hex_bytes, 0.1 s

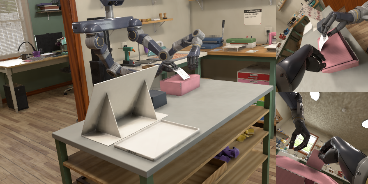R 217 385 1874, 86 23 -45, 18 -97 -15, 0, tips 15 42 123, 21 53 124, 4 53 124, -12 53 121, -28 51 109. L 328 400 1930, -2 100 -3, 49 4 87, 4, tips 15 -37 125, 21 -56 125, 4 -57 125, -12 -57 122, -27 -59 110. Base. Camera 1385, -2 27 96, 100 9 0

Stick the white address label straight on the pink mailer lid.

80F79A7ED8C380282CFFF800800800800800800800800800800800800800800800800800800800800800F63800800800800800800800800800800800800800800800800800800
